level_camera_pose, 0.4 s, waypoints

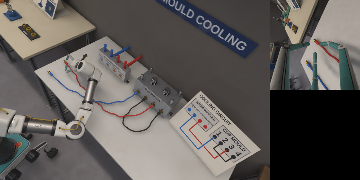R -308 963 858, -53 59 61, 38 81 -45, 44, tips 0 -28 199, 24 14 200, -24 14 199. Base. Camera 1030, 14 81 57, 98 -18 0
R423741465447559561538581455044t500500500i500500500m500500500 B500500500

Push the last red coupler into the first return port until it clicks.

R422745466447559561538581456044
